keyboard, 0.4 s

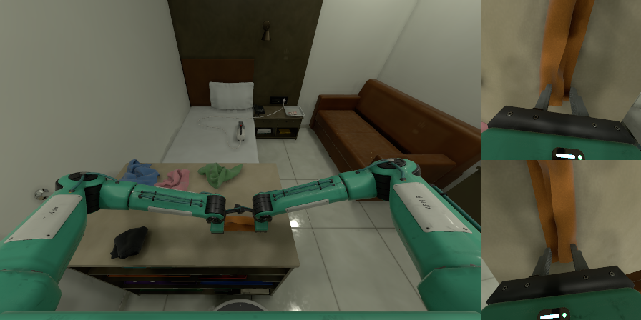R 79 692 338, 0 98 18, 0 -18 98, 39. L -87 693 332, 0 98 18, 0 18 -98, 36. Base. Head 0 42. Camera 1520, 0 67 74, 100 0 0

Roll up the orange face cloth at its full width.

R> s1 k11 z3 L> s1 k11 z6
